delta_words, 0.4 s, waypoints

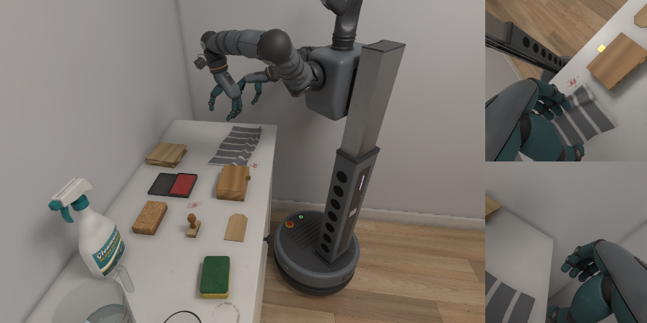R 1 485 1091, -31 94 10, -90 -33 29, 50, tips 15 14 124, 21 79 125, 4 79 125, -12 80 122, -28 82 109. L -87 429 861, -38 92 12, -87 -39 28, 50, tips 15 -14 125, 21 -80 125, 4 -79 125, -12 -80 122, -28 -82 109. Camera 1461, -2 60 80, 100 3 0

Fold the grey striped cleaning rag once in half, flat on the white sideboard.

R right 0 open 1t500500500i500501500m500501500l500500500 L left 2 up 5 close 1t500501500i500500500m500499500r500500500l500499500
